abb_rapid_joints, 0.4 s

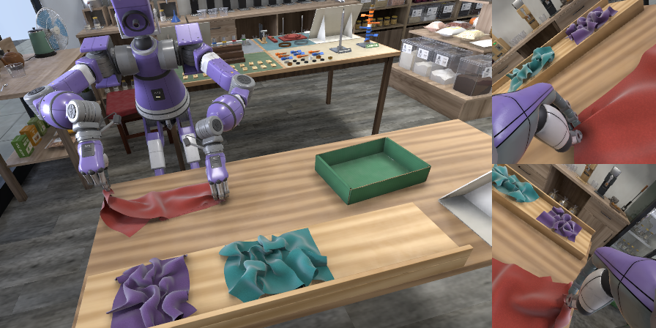R joints 111 34 -76 81 54 -71 48, 673 -145 133, 0 0 -100, 100 0 0, 0, tips 15 41 123, 16 55 124, 7 45 63, -10 44 55. L joints 95 34 -72 76 44 -60 46, 672 169 17, 0 0 -100, -100 0 0, 1, tips 16 -41 123, 21 -57 125, 4 -57 125, -12 -57 122. Torso joints 377. Base. Camera 1447 140 658, -81 14 -57, 22 97 -7
T_ROB_R: MoveAbsJ [110.6,34.1,-76.4,81.0,53.8,-71.0,48.4], vmax, fine, tool0;
T_ROB_R: g_MoveTo 0.0;
T_ROB_R: Set_thumb [15.2,40.8,123.1];
T_ROB_R: Set_index [16.4,54.6,124.4];
T_ROB_R: Set_middle [6.5,44.9,62.6];
T_ROB_R: Set_ring [-9.9,43.6,55.5];
T_ROB_L: MoveAbsJ [95.4,34.3,-72.3,76.3,43.7,-60.2,46.5], vmax, fine, tool0;
T_ROB_L: g_MoveTo 1.4;
T_ROB_L: Set_thumb [15.5,-40.6,122.7];
T_ROB_L: Set_index [21.0,-57.1,124.9];
T_ROB_L: Set_middle [4.0,-56.8,124.6];
T_ROB_L: Set_ring [-12.4,-56.6,121.8];
Set_torso [376.7];
Set_base [0.0,0.0,0.0];

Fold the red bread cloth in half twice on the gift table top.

T_ROB_R: MoveAbsJ [110.6,34.1,-76.4,80.9,53.8,-70.9,48.4], vmax, fine, tool0;
T_ROB_R: Set_thumb [16.9,52.9,118.6];
T_ROB_R: Set_index [18.9,40.7,118.5];
T_ROB_R: Set_middle [6.5,44.7,62.9];
T_ROB_R: Set_ring [-9.9,43.0,55.7];
T_ROB_L: MoveAbsJ [95.2,34.2,-72.3,76.0,43.6,-59.9,46.4], vmax, fine, tool0;
T_ROB_L: g_MoveTo 22.3;
T_ROB_L: Set_thumb [14.5,-27.6,124.7];
T_ROB_L: Set_index [21.0,-66.4,125.2];
T_ROB_L: Set_middle [4.1,-66.0,125.2];
T_ROB_L: Set_ring [-12.4,-64.6,121.8];
Set_base [0.1,0.2,0.0];
